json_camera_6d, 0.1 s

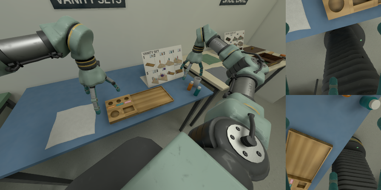R 327 -157 678, 0 71 70, 34 66 -67, 142, tips 0 -82 147, 71 41 147, -71 41 147. L -188 7 433, 0 71 70, 79 -43 44, 142, tips 0 82 147, 71 -41 147, -71 -41 147. Base. Camera 563, 0 -71 -71
{"right": {"position": [0.327, -0.157, 0.678], "rotation": [0.939, -0.242, 0.246, 0.345, 0.660, -0.667], "gripper": 0.142, "thumb": [0.000, -0.082, 0.147], "index": [0.071, 0.041, 0.147], "middle": [-0.071, 0.041, 0.147]}, "left": {"position": [-0.188, 0.007, 0.433], "rotation": [-0.610, -0.557, 0.564, 0.792, -0.427, 0.435], "gripper": 0.142, "thumb": [0.000, 0.082, 0.147], "index": [0.071, -0.041, 0.147], "middle": [-0.071, -0.041, 0.147]}, "base": [0.000, 0.000, 0.000]}

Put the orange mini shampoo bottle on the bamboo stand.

{"right": {"position": [0.326, -0.157, 0.676], "rotation": [0.939, -0.243, 0.245, 0.345, 0.661, -0.666], "gripper": 0.142, "thumb": [0.000, -0.082, 0.147], "index": [0.071, 0.041, 0.147], "middle": [-0.071, 0.041, 0.147]}, "left": {"position": [-0.188, 0.008, 0.431], "rotation": [-0.610, -0.557, 0.563, 0.792, -0.429, 0.435], "gripper": 0.142, "thumb": [0.000, 0.082, 0.147], "index": [0.071, -0.041, 0.147], "middle": [-0.071, -0.041, 0.147]}, "base": [0.020, -0.040, -0.043]}
